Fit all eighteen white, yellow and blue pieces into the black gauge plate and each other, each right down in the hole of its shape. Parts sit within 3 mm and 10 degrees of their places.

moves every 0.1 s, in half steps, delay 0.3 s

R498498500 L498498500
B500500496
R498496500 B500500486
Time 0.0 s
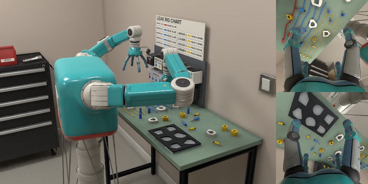C520 R536637598500600500470500595126t500427623i572500623m500572623r428500623e542604529 L495622685500600500530500405126t500573623i573500623m500427623r427500623e447596732

B499500471
L499496498 B499499457
B499498447
R500498498 L502498499 B499496438
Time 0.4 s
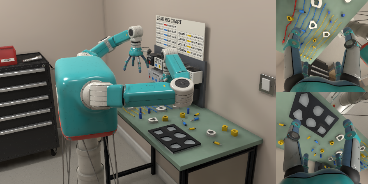C520 R536636595500600500474500596126t500427623i572500623m500572623r428500623e539604525 L498622683500600500527500404126t500573623i573500623m500427623r427500623e453596732

R500498498 B498495430
L499496498 B498493427
B499490427
B499488428
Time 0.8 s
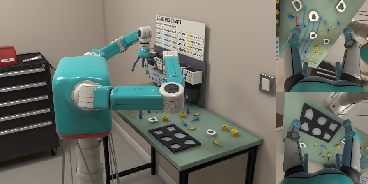C520 R534637578500600500491500600126t500427623i572500623m500572623r428500623e525604509 L513622672500600500509500400126t500573623i573500623m500427623r427500623e477596728

R500498498 B499486432
B501483438
B502481450
R502498500 B502479466
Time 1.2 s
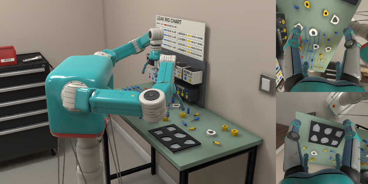C520 R529637559500600500511500599126t500427623i572500623m500572623r428500623e506604494 L527622655500600500489500401126t500573623i573500623m500427623r427500623e503596718

B502478480
B503477492
L496496501 B511476500
R500498500 B526476504
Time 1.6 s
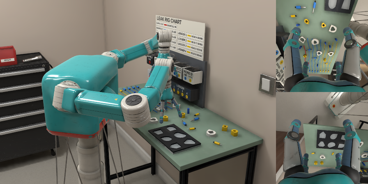C520 R525637549500600500523500597126t500427623i572500623m500572623r428500623e494604487 L535622645500600500477500403126t500573623i573500623m500427623r427500623e518596709

L507500498 B540477516
B548478521
R503498503 B551479522
B548480522
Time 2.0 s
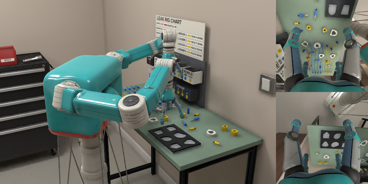C520 R533636542500600500527500596126t500427623i572500623m500572623r428500623e500604482 L545621638500600500473500404126t500573623i573500623m500427623r427500623e532596704

B537481523
L495496503 B523481523
B510481527
B503481536
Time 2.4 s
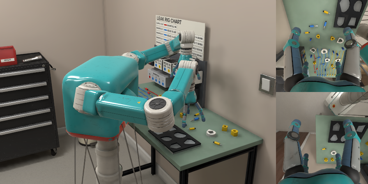C520 R552637537500600500527500596126t500427623i572500623m500572623r428500623e518604477 L565622632500600500473500404126t500573623i573500623m500427623r427500623e551596698

R495496505 B500483532
B500484536
B500485548
R500496502 L498498501 B500486557
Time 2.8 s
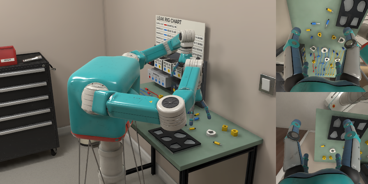C520 R556636544500600500519500598126t500427623i572500623m500572623r428500623e528604480 L561621640500600500481500402126t500573623i573500623m500427623r427500623e543596704

L495496503 B499488562
B499491567
R500498502 B500493570
L500498502 B501495572
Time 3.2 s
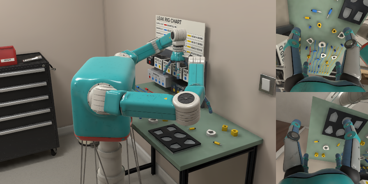C520 R561636559500600500502500600126t500427623i572500623m500572623r428500623e544604492 L549622655500600500498500400126t500573623i573500623m500427623r427500623e520596715

B501497571
B501499565
B502501557
B502504548
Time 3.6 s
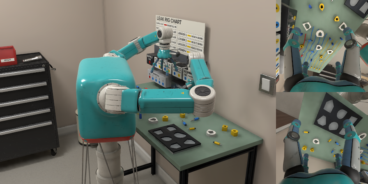C520 R563636579500600500481500598126t500427623i572500623m500572623r428500623e560604509 L532622670500600500519500402126t500573623i573500623m500427623r427500623e490596722

B501505537
B501507522
R499496498 L499496498 B501508509
R499496496 L501496496
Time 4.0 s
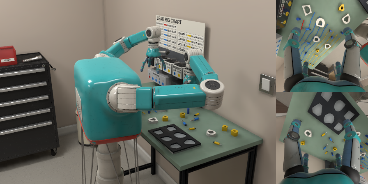C520 R563637592500600500468500595126t500427623i572500623m500572623r428500623e570604523 L519622678500600500533500405126t500573623i573500623m500427623r427500623e471596724

hold
hold
hold
R495502505t500505500i495500500m500495500r505500500 B500500500
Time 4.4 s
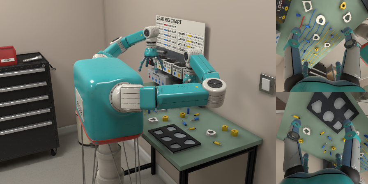C520 R563636593500600500466500594126t500427623i572500623m500572623r428500623e571604524 L518622678500600500534500406126t500573623i573500623m500427623r427500623e469596723

R485508511500502500500t500512500i488500500m500488500r512500500e499488504
R467522527500504500500e498472518 Le500500500
R449536541500506500500t500510499i490500499m500490499r510500499e495478536
R435552556500506500500t500507499i490500499m500490499r510500499e491508560
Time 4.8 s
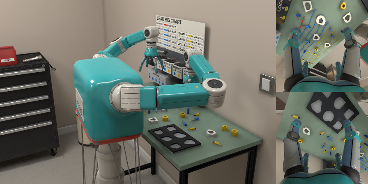C520 R562638594500600500466500594121t500432624i567500624m500567624r433500624e572603525 L519622678500600500534500406126t500573623i573500623m500427623r427500623e469595724

R428558565500506500500t500506500i489500500m500489500r511500500e486526575
R422566565500506500500t500505500i488500500m500488500r512500500e481536578
R420564565502506500500t500505500i487500500m500487500r513500500
R421564563502506500500t500507500i488500500m500488500r512500500
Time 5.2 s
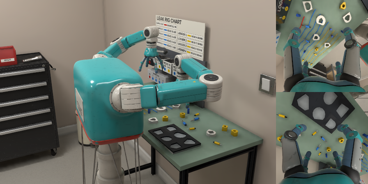C520 R549649606500600499471501596097t500444623i554500623m500554623r446500623e570603537 L518622678500600500534500406126t500573623i573500623m500427623r427500623e469596724

R421560563502506500500t500508500i495500500m500495500r505500500
R423558563500506498500t500509500i495500500m500495500r505500500
R425556564500506498500t500509500
R436550552502506500500t500499500
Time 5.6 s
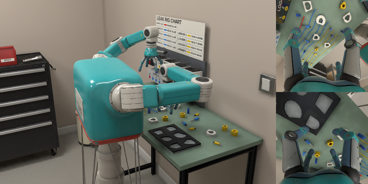C520 R533664620499600500475500597077t500451623i541500623m500541623r459500623e563611554 L518622678500600500534500406126t500573623i573500623m500427623r427500623e469596724

R452542538502506500500t500507499i485500497m500485497r515500497
R474532520t500503500i499500500m500499500r501500500
R487522509t500509499i490500498m500490498r510500498
R497514503t500502500i506500501m500506501r494500501
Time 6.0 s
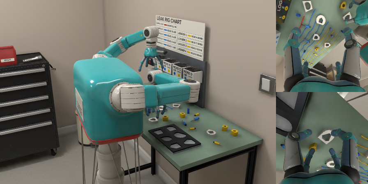C520 R519675632500600500480500598067t500457623i537500623m500537623r463500623e553618568 L518622678500600500534500406126t500573623i573500623m500427623r427500623e469596724

R498508501
Rt500498501
hold
hold
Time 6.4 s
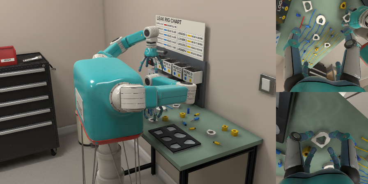C520 R518680633500600500480500598059t500463622i535500623m500535623r465500623e551620569 L518622678500600500534500406126t500573623i573500623m500427623r427500623e469596723

hold
hold
hold
R499494498
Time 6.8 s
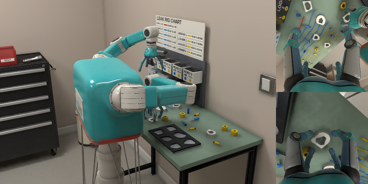C520 R518680633500600500480500598063t500461623i538500623m500538623r462500623e551620569 L518622678500600500534500406126t500573623i573500623m500427623r427500623e469596724

hold
hold
hold
R498506500500498500500t500505500i495500500m500495500r505500500 L500500498500498500500t500492500i491500500m500509500r509500500
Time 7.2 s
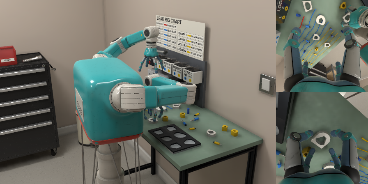C520 R518679633500600500480500598063t500461623i538500623m500538623r462500623e552620569 L518622678500600500534500406126t500573623i573500623m500427623r427500623e469596724

R498516500500496500500 L502506499500496500500t500488500i488500500m500512500r512500500e496494501
R499516498500496500500t500505500 L505520495500494500500t500489500i489500500m500511500r511500500e494490501
R500510498t500506500i495500500m500495500r505500500 L508532494500490500500t500491499i490500499m500510499r510500499e491490502
Rt500506500i496500500m500496500r504500500 L512544495500486500500t500494500i489500500m500511500r511500500e496496501
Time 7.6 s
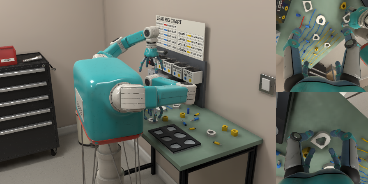C520 R518681633500600500478500598057t500465623i535500623m500535623r465500623e551621569 L519623678500600500536500407118t500566624i565500624m500435624r435500624e469596724

Rt500506500i496500500m500496500r504500500 L514550495500486498500t500495500i489500500m500511500r511500500e502510500
R498498500t500506500i496500500m500496500r504500500 L514552493500486498500t500495500i488500500m500512500r512500500e508520500
Rt500506500i501500500m500496500r499500500 L516552494500486500500t500494500i495500500m500505500r505500500
Rt500501500i501500500m500496500 L518552494500486500500t500492500i495500500m500505500r505500500
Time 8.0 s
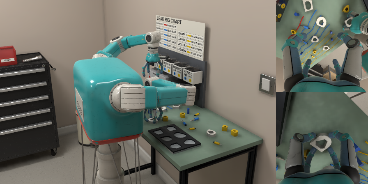C520 R518683633500600500478500597046t500471623i531500623m500531623r469500623e551622569 L521632677500600500544500410096t500557623i553500623m500447623r447500623e469595724

R500494500t500504499i494500499m500495499r506500499 L516554494500486500500t500491500i496500500m500504500r504500500
R500480500t500510495i485500495m500486495r515500495 L514554493500486500500t500501500r504500500
R500464498t500517492i477500491m500478490r523500491 L514552493500486498500t500496500i487500499m500513499r513500499
R501458494500508500500t500517492i477500490m500477489r524500490 L514552493500486498500t500497500i499500500m500501500r501500500
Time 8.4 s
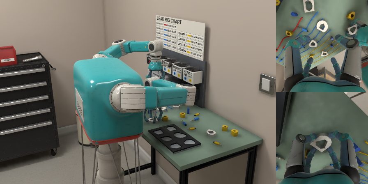C520 R518683633500600500478500597042t500473624i531500623m500529623r469500623e551622569 L525645676499600500553500415081t500548623i546500623m500454623r454500623e472601723

R507458489500518500500m500477490r523500491 L514552493500486500500t500493499i492500499m500508499r508500499
R521472474500540500500i478500491 L514552493500486500500t500498500i505500500m500495500r495500500
R537486458500564500500e533496457 L514550493500486498500
R546494445500578500500e539502444 L516550494500486500500
